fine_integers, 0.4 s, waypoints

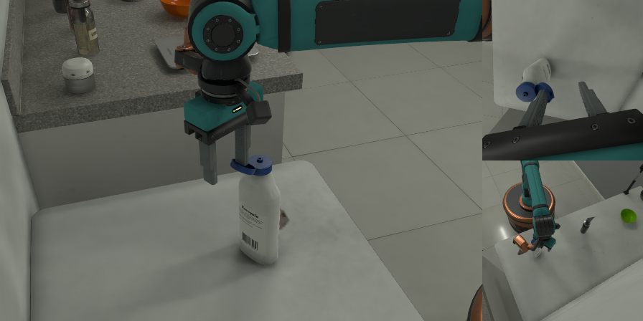R 817 -195 986, 0 0 -100, 88 47 0, 55. Camera 986 424 1459, -24 -77 -59, -95 30 0
81718,-19450,98630,-16118,-26922,-28,5463

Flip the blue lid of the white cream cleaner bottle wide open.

79872,-19043,105293,-16155,-26984,-64,7333
